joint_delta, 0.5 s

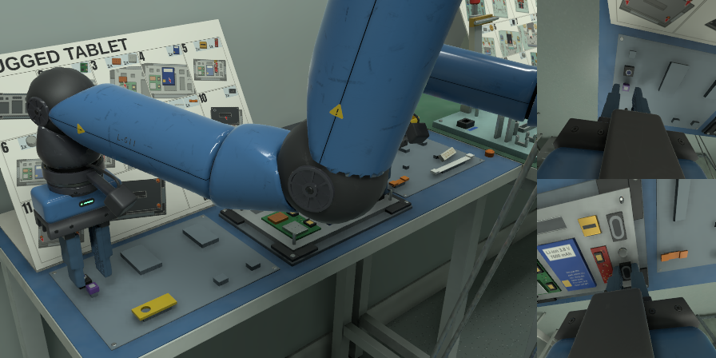R joints -21 -4 101 0 -97 21, 389 -98 28, 0 -1 -100, 0 -100 1, 19. L joints 22 7 91 0 -98 -23, 451 368 43, 0 0 -100, -1 -100 0, 25. Torso joints 751. Base. Camera -173 591 487, 69 -57 -45, -64 -77 0

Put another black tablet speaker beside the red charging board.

R500501495500504500515 L500500499500500500500 B500500500
